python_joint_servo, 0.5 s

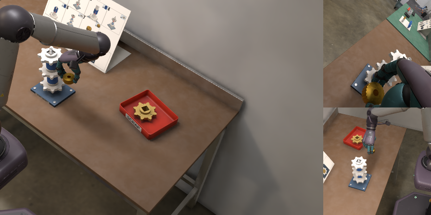R joints 15 24 1 100 37 72 -124, 460 10 201, 0 0 -100, -7 100 0, 36, tips 15 20 124, 24 71 125, 6 72 125, -10 43 56, -22 41 51. Torso joints 691. Camera -409 -765 1320, 63 28 -73, 54 -83 15
arm.servo_j([0.258, 0.422, 0.022, 1.746, 0.641, 1.260, -2.168])
arm.gripper.move(0.036)
arm.move_thumb(0.015, 0.020, 0.124)
arm.move_index(0.024, 0.071, 0.125)
arm.move_middle(0.006, 0.072, 0.125)
arm.move_ring(-0.010, 0.043, 0.056)
arm.move_little(-0.022, 0.041, 0.051)
torso.move(0.691)

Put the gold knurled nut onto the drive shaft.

arm.servo_j([0.192, 0.455, 0.102, 1.482, 0.486, 1.589, -2.237])
arm.gripper.move(0.022)
arm.move_thumb(0.017, 0.042, 0.119)
arm.move_index(0.023, 0.060, 0.123)
arm.move_middle(0.006, 0.061, 0.122)
arm.move_little(-0.021, 0.041, 0.051)
